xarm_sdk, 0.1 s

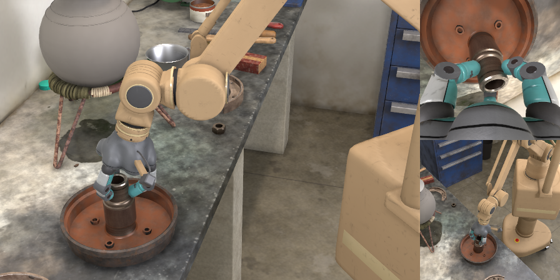R 371 539 113, 14 23 -96, 53 80 27, 37, tips 0 -27 118, 26 15 119, -25 14 119. Camera -555 849 838, 74 -40 -55, -48 -87 -1
arm.set_servo_cartesian([371.0, 539.5, 113.4, 164.4, -0.3, 146.5])
arm.set_gripper_position(236)
arm.move_thumb(0.0, -27.3, 118.0)
arm.move_index(26.5, 15.3, 118.6)
arm.move_middle(-24.9, 14.4, 118.5)

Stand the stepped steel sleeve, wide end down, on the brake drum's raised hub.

arm.set_servo_cartesian([371.2, 539.7, 112.9, 164.5, -0.3, 146.5])
arm.set_gripper_position(194)
arm.move_thumb(0.0, -28.3, 118.0)
arm.move_index(25.5, 15.3, 118.6)
arm.move_middle(-23.9, 14.4, 118.5)
